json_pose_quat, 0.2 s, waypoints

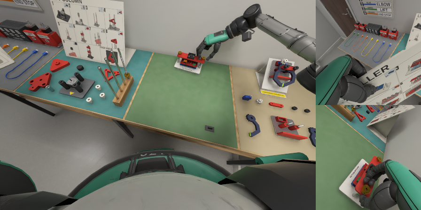R 595 -316 937, 2 5 -100, 34 94 5, 29, tips 15 25 124, 24 68 126, 7 69 125, -10 40 66, -22 40 59. L 344 626 1323, 7 -27 -96, -79 -60 11, 0, tips 15 -35 125, 21 -48 125, 4 -47 124, -12 -46 121, -27 -48 109. Base. Head -6 56. Camera 109 -7 1314, 48 -6 -87, -10 -99 1
{"right": {"position": [0.595, -0.316, 0.937], "rotation": [0.003, 0.175, 0.984, 0.027], "gripper": 0.029, "thumb": [0.015, 0.025, 0.124], "index": [0.024, 0.068, 0.126], "middle": [0.007, 0.069, 0.125], "ring": [-0.010, 0.040, 0.066], "little": [-0.022, 0.040, 0.059]}, "left": {"position": [0.344, 0.626, 1.323], "rotation": [0.107, 0.889, -0.435, 0.093], "gripper": 0.000, "thumb": [0.015, -0.035, 0.125], "index": [0.021, -0.048, 0.125], "middle": [0.004, -0.047, 0.124], "ring": [-0.012, -0.046, 0.121], "little": [-0.027, -0.048, 0.109]}, "base": [0.000, 0.000, 0.000], "head": [-0.101, 0.971]}

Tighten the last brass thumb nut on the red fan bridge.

{"right": {"position": [0.594, -0.317, 0.937], "gripper": 0.013, "thumb": [0.015, 0.033, 0.124], "index": [0.024, 0.062, 0.125], "middle": [0.007, 0.061, 0.125], "little": [-0.021, 0.040, 0.059]}, "left": {"position": [0.343, 0.626, 1.324], "rotation": [0.107, 0.889, -0.435, 0.092], "thumb": [0.015, -0.059, 0.115], "index": [0.019, -0.029, 0.115], "middle": [0.005, -0.042, 0.121], "ring": [-0.011, -0.043, 0.119]}, "head": [-0.101, 0.958]}
